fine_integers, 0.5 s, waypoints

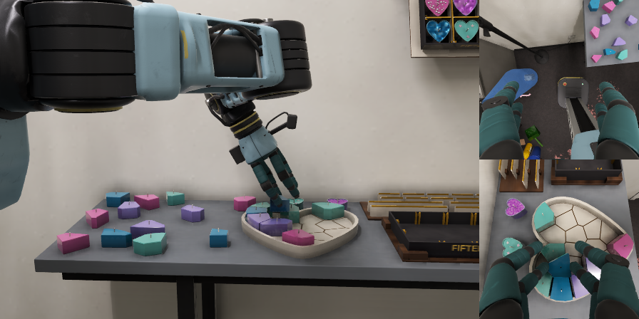R 596 -361 922, 6 -50 -87, -99 -12 0, 45, tips 19 -31 131, 19 30 131, -19 24 132, -19 -24 132. L 323 200 1214, 20 0 -98, 0 -100 0, 112, tips 19 66 131, 19 -66 131, -19 -66 131, -19 66 131. Base. Camera -357 -456 1197, 96 18 -22, 19 -98 -1
59626,-36142,92177,20507,-18187,5435,4499,1858,-3083,13082,1857,3036,13082,-1857,2387,13212,-1857,-2351,13174,32277,20031,121396,-31249,68,-3117,11170,1857,6611,13104,1857,-6609,13104,-1857,-6608,13104,-1857,6615,13101,0,0,0

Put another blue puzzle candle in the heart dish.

59802,-35840,90034,20523,-18184,5452,4520,1858,-3095,13084,1857,3033,13059,-1857,1307,12984,-1857,-1143,12872,32280,20035,121395,-31249,67,-3112,11170,1857,6611,13104,1857,-6609,13104,-1857,-6608,13104,-1857,6615,13101,-11,5,1
